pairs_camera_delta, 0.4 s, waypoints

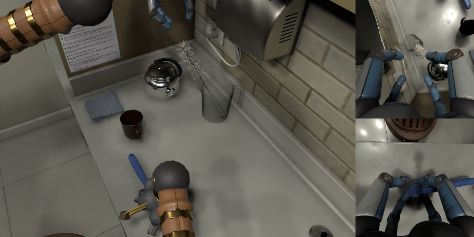R -55 273 910, -14 50 86, 30 -80 52, 37, tips 0 -30 178, 26 -1 177, -1 27 178, -32 0 177. L 1 -336 1018, 43 80 43, -66 60 -45, 86, tips 0 53 179, 53 0 179, 0 -53 179, -53 0 179. Camera 885, -1 -68 -73

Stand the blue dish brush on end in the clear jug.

R: position x=+2 y=-22 z=-31 rotation rx=+0.2 ry=-0.6 rz=+0.4 grip=-15 thumb thumb_x=+0 thumb_y=+18 thumb_z=-10 index index_x=-23 index_y=+1 index_z=-14 middle middle_x=+1 middle_y=-25 middle_z=-14 ring ring_x=+24 ring_y=+0 ring_z=-13 | L: position x=+0 y=+0 z=+0 rotation rx=-0.3 ry=+0.5 rz=-0.4 grip=-1 thumb thumb_x=+0 thumb_y=+0 thumb_z=+0 index index_x=+0 index_y=+0 index_z=+0 middle middle_x=+0 middle_y=+0 middle_z=+0 ring ring_x=+0 ring_y=+0 ring_z=+0
